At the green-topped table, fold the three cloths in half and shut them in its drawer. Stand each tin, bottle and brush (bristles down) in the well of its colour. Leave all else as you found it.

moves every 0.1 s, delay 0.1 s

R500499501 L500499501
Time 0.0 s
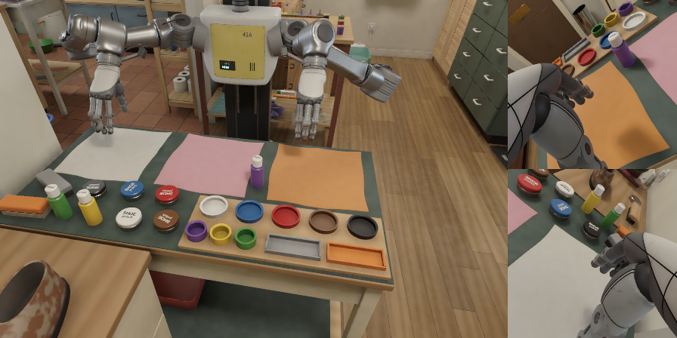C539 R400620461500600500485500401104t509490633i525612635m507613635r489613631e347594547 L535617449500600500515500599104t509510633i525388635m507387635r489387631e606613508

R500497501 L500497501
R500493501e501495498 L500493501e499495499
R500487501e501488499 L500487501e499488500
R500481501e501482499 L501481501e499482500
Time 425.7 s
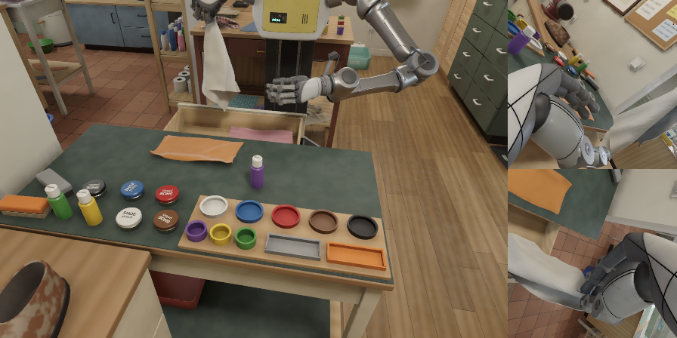C539 R471558496485564575425542449000t518544633i524561635m506561635r489557631e451492542 L516609494407507537537501593047t513481634i525417635m506417636r489417632e649612538

R500499500500514500500t500506498 L498501504500499501500
R499499500500514500500t500506498 L498500504501499501500
R499499500500513500500t500506498 L497501504
R499499500500513500500t500506498e503505495 L497500504500499501500
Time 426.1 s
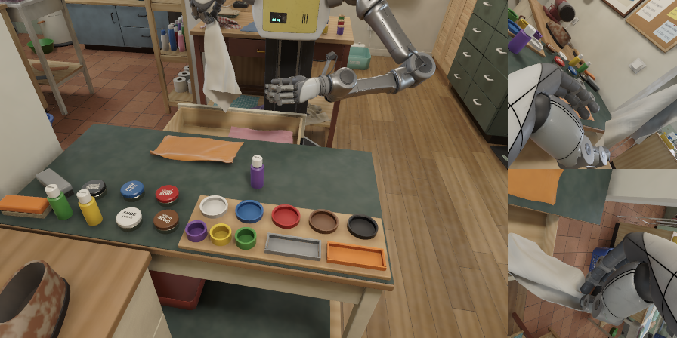C539 R471557495500564577416542465000t518544633i524561635m506561635r489557631e451494540 L515609495407506535535500594047t513481634i525417635m506417636r489417632e648615540

R499498500500514500500t500506498e506502496 L498500504500498501500
R500498501500513500500t500506498 L498500503
R500499501500511500500t500507498e505501497 L498501503500499500500
R499499500500508500500t500507498 L498501503
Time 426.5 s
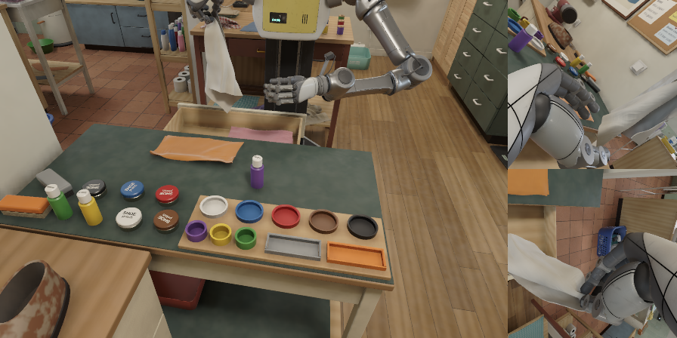C539 R472557495515564575411542482000t518544633i524561635m506561635r489557631e451495539 L514609496406505533533500594047t513481634i525417635m506417636r489417632e647618542

R500499500500506500500t500507498
Rt500507497e503502498
R499499502500501500500t500507497m500497499r500499500
Rt500507498
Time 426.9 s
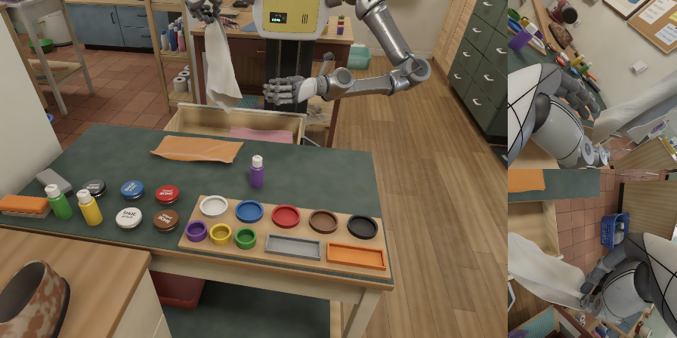C539 R472557494522564574410542490000t518545633i524561635m506561635r489557631e452495539 L514610496406505533533500594047t513481634i525417635m506417636r489417632e647619543

R500499502t500507498
Rt500507498
Rt500507497i500494498
Rt500507497
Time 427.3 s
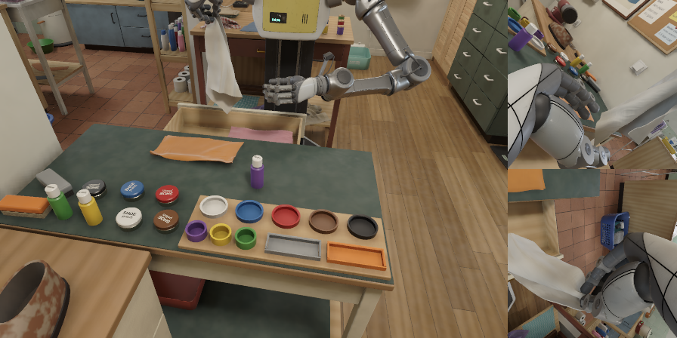C539 R472557495522564574410542490000t518545633i524561635m506561635r489556631e453494539 L514610496406505533533500594047t513481634i525417635m506417636r489417632e647619543

Rt500507498i499494498
Rt500507498
Rt500507498
Rt500507497
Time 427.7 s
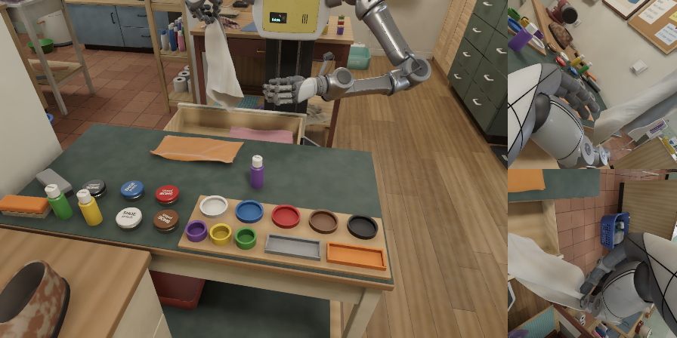C539 R472557495522564574410542490000t518545633i525561635m506561635r489556631e453494539 L514610496406505533533500594047t513481634i525417635m506417636r489417632e647619543

Rt500507497
Rt500507498
Rt500507498
Rt500507498
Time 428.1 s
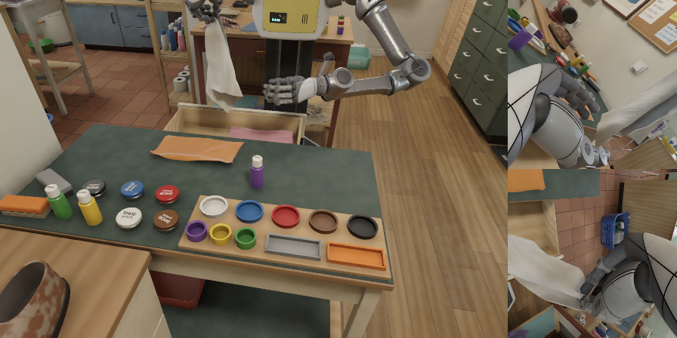C539 R472557495522564574410542490000t518544633i524560635m506561635r489556631e453494539 L514610496406505533533500594047t513481634i525417635m506417636r489417632e647619543

Rt500507497
Rt500507497
Rt500507497
Rt500507498
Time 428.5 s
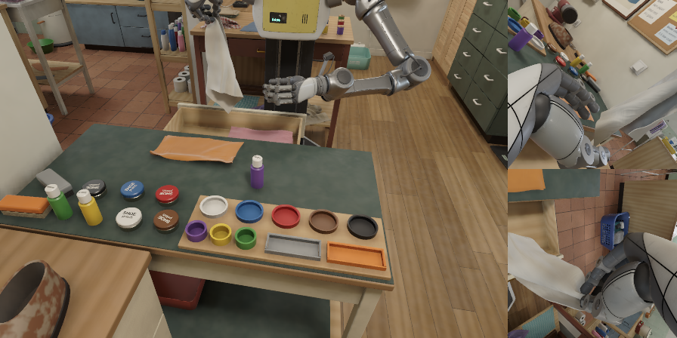C539 R472557495522564574410542490000t518544633i524560635m506561635r489556631e453494539 L514610496406505533533500594047t513481634i525417635m506417636r489417632e647619543

Rt500508498
Rt500508498
Rt500507497
Rt500507497
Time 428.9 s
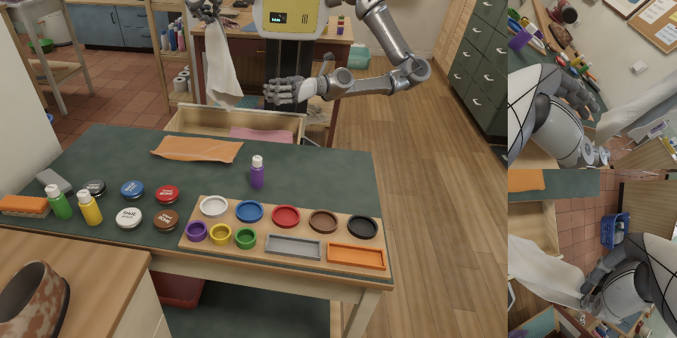C539 R472557495522564574410542490000t518545633i525561635m506561635r489556631e453494539 L514610496406505533533500594047t513481634i525417635m506417636r489417632e647619543

Rt500507497
Rt500508498m500497499
Rt500508498
Rt500508498
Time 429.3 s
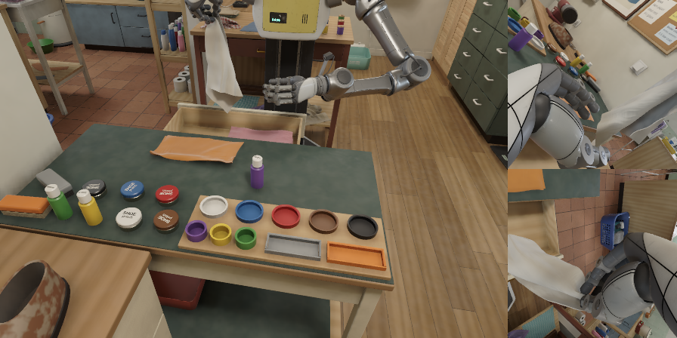C539 R472557495522564574410542490000t518544633i524560635m507561635r489556631e453494539 L514610496406505533533500594047t513481634i525417635m506417636r489417632e647619543

Rt500508497
Rt500508497m500496498r500499500
Rt500508497i499493498
Rt500508497
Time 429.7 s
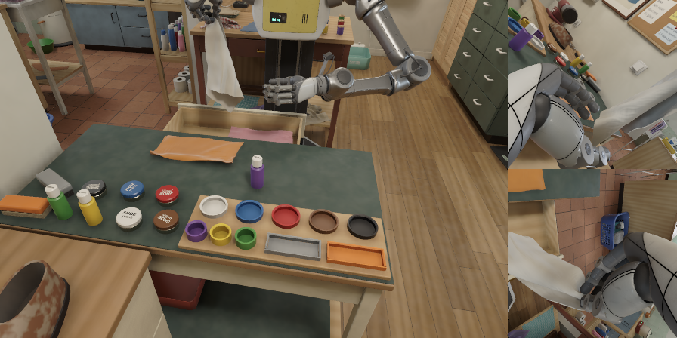C539 R472557495522564574410542490000t518545633i525561635m507561635r489556631e453494539 L514610496406505533533500594047t513481634i525417635m506417636r489417632e647619543

Rt500508497
Rt500508497
Rt500508497
Rt500508497
